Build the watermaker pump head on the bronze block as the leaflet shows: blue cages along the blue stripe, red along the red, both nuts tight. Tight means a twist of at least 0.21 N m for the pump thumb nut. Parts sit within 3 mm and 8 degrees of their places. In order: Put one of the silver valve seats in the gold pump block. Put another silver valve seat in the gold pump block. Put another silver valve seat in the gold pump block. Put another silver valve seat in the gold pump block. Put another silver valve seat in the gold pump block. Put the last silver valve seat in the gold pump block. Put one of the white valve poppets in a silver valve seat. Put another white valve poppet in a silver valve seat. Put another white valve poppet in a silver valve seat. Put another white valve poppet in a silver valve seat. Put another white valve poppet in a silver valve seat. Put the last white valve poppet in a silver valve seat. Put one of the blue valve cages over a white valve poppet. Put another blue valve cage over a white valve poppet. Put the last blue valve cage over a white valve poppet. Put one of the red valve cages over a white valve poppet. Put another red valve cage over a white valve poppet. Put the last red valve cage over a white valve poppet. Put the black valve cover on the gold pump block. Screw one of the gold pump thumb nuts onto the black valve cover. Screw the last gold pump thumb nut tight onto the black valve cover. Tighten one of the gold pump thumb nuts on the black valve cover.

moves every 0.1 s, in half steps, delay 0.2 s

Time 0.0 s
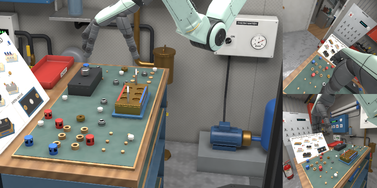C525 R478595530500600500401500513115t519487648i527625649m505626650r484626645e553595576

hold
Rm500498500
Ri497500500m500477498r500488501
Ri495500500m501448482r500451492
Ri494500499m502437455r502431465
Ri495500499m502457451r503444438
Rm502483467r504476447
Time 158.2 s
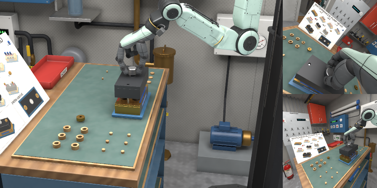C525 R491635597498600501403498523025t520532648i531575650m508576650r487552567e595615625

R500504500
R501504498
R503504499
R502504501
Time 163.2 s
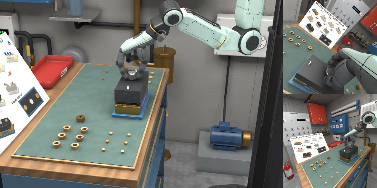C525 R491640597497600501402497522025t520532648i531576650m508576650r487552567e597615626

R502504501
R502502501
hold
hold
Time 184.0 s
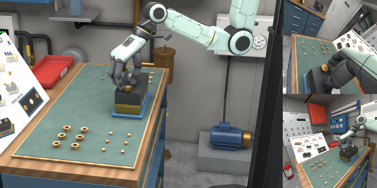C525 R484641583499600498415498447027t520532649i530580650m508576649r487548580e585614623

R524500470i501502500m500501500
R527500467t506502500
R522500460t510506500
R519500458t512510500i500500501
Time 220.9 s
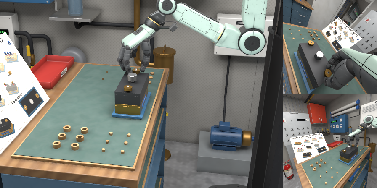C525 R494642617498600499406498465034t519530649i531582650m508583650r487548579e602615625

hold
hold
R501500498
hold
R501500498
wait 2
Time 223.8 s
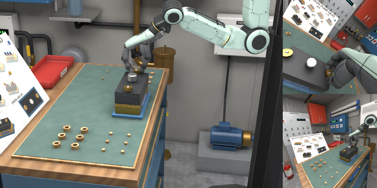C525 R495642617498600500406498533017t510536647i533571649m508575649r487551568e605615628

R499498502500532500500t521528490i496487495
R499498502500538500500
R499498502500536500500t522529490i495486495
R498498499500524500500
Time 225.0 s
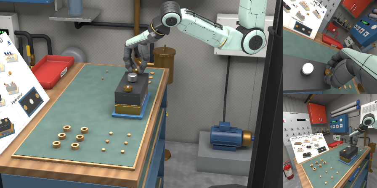C525 R495642617498600501418497557019t520535649i531574651m507572649r486552567e601615627

R500500500500500500500
hold
hold
Rt512529489m501492496
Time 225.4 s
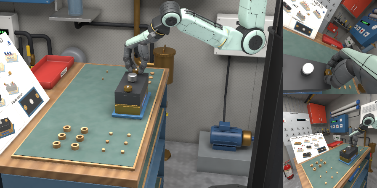C525 R495642617498600501418497557019t521535649i531574651m506572649r486552567e601615627

Rt509523493i498485495m501493497
R498500499t504509498i499494498m500497499
R496500498498500499500t500499500i499500500m499500500
Ri499501500
Rt501500500i499501500m500501500
Rt501500500i500501500
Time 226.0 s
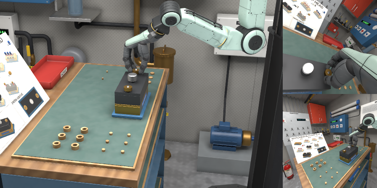C525 R495642617498600501417498556023t520532649i531575651m506573649r486552567e601615627

Rt501499500i500503500m500503500
Rt501496499i500508499m500507500r500499503
Rt501492499i500509499m501513500r501497507
Rt500491500i500510500m501513501r501497508
R500496500t499493500i500508500m501509500r500499507
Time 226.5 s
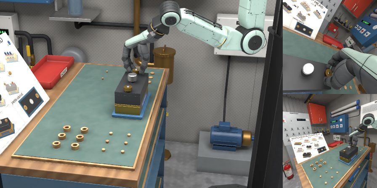C525 R495642617498600501418498557036t521528648i531583650m507581649r486550571e601615627

R500482500501504498500t499497500m501504500r500500505
R498466499i500502500
R481446497500502500500r500500502
R463432498500502500500
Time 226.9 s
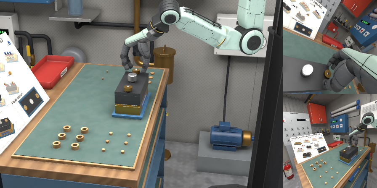C525 R494638617499600501419498558050t520521648i531591650m508590650r487548578e598615626

R454438497
R456456496
R474478497
hold
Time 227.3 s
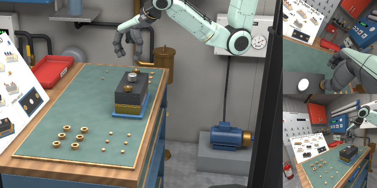C525 R486625616499600501419498559050t520521648i531591650m508590650r486549579e584614622

R502498501
hold
R500500500500498500500t500501500i500498500m500499500
R501502498500490500500t500505500i500495500m500496500
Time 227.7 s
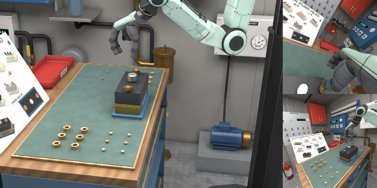C525 R485624616499600501419498559050t520521648i531591650m508590650r486549579e582614622

R504504500500480500500i500494500m500496500
R509506500500470500500t500504500i500494500m500496500
R512508502500466500500t500503500m500496500
R515510502499464502500t500503500
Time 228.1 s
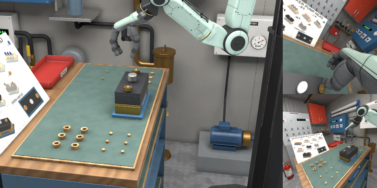C525 R486625616499600501411499546041t520526648i531585650m508586650r486549579e586614623

R515512502499464502500t500504499i500497499
R515514502500464500500t500499500i500500499
R517516502500464500500t499500500i500500499
R517518502500464500500t500505499i500498500m500497499r500500499
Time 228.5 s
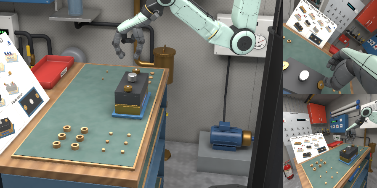C525 R489628617498600501402498520034t520529648i531581649m508583649r486549579e594615625

R515518502500464500500t501512498i499495500m500495499r500500496
R515518502499464502500t501512498i499495500m500495499
R515522502498464499500t499495502i500504501m500503501r500500502
R511524501498464499500t499491502
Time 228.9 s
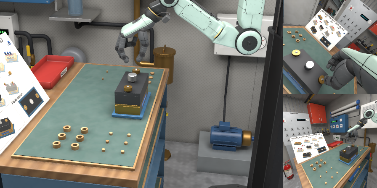C525 R492632617498600500400498491021t521538647i530578649m508578648r486549576e600615626

R509530500500466500500
R506536501500478500500
R502540501
R500526500
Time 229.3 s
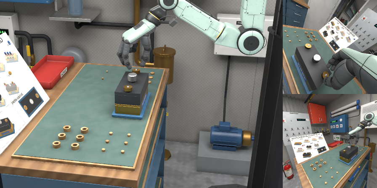C525 R494639617498600500405498468034t519530649i530583650m508583650r486549580e602615626

hold
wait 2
R502500501t500503500i500496500m500497500
Rt500507500i500493500m500494500
Rt500510500i500490500m500491500
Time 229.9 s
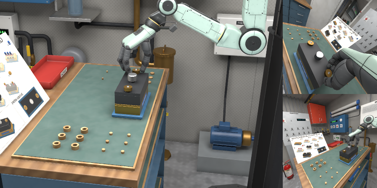C525 R494642617498600500405498468034t519530649i530583650m508583650r486549580e603615625

Rt500499500i500494500m500490500
Ri500499500m500498500
R500500500500502500500t501512497i499494498m500497498r500500499
R500500500500514500500t502524493i499490496m500493496r500500496
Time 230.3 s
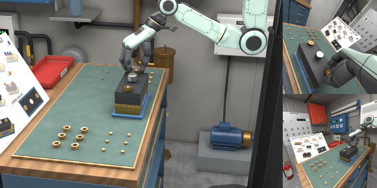C525 R495642617498600500405498468025t519532649i531576651m508575651r486549580e603615625

R500500500500528500500t502524493i499490496
R500498500499534502500m499492497r500500496
R498498499499536502500t503524493i498489497m499491496r500500497
R497498501500538500500t505525492i498488496m499489495r500500497
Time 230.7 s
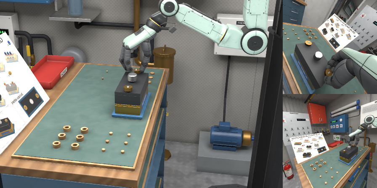C525 R495642617498600499402498482021t518535648i531574650m508575650r486549576e606615626

R497498501500538500500t507528491i498488496m500488495r500501497
R499498502502536501500t509528491r500501497
R499498502502536501500t511528491r500501497
R498498504500538500500t513527491m499487494r500501497
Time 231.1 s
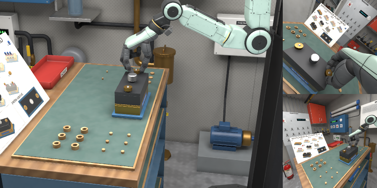C525 R495642617498600500401498510019t513536648i532572649m508575649r486549572e607615627

R498498504500538500500
R499498502501538498500t515527491r500501498
R499498502501538498500t517527491i496489496r500501499
R499498502500538500500
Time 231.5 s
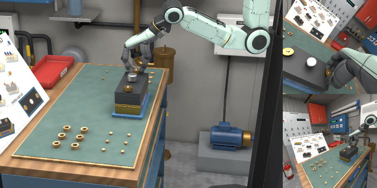C525 R495642617498600500407498536018t511537647i532572649m509575649r486551568e604615628

R498498499500536500500t519527491
R497498496501522498500
R497498496501508498500t520527491i497486495m499491496
hold
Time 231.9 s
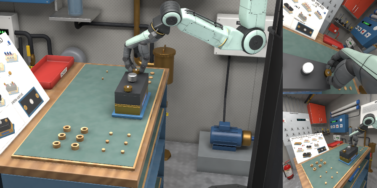C525 R495642618498600501419498559018t511537647i531574650m508573648r486551567e600615627

R497498496t522528490i497485495
R497498496500504500500
R497498496498518499500
R496498495498532499500
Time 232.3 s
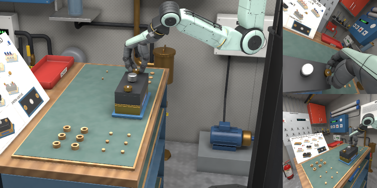C525 R495642618498600502420497560017t512537647i532574650m508572648r486551567e600615627

R496500495500536500500i495483494
R496500498500534500500
R496500500501524498500
R499500502t506527491i497485495
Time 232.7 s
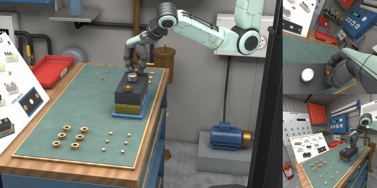C525 R495642617498600501437498577019t526536648i531574650m507575649r486551567e594615625

Rt497521493m500488495
Rt487514495i499491496m500490496
Rt491513495
R506500501498498499500t490504499i499500499m501498499r500499503
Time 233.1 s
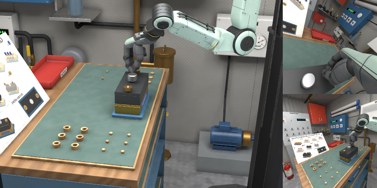C525 R494642617498600502440497580005t536547645i530570649m507574648r486551567e592615624

R506500501498496499500t489484503i501512501m501511501r500499506
R504500500501496498500t489471504i500517501m501516501r500496509
Rt488469503i500520501m500515501r500498508
R500500500t489480500i500515500m500512500r500499506
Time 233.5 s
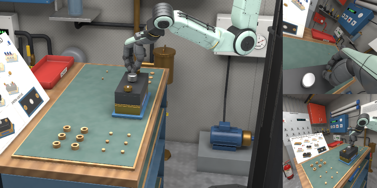C525 R494642617499600501439498579030t528533648i531581649m508584649r486549574e592615624

R496500498t494494499i500508500
R495500497
R497498496t500502500
hold
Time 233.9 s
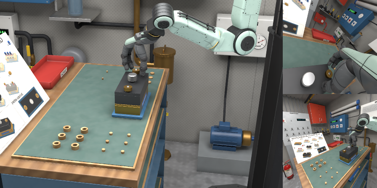C525 R494642617499600502439498579061t519515648i531595650m508596649r486548580e592615624

R502494501
R502478501500502500500
R497460501500504500500
R480440498
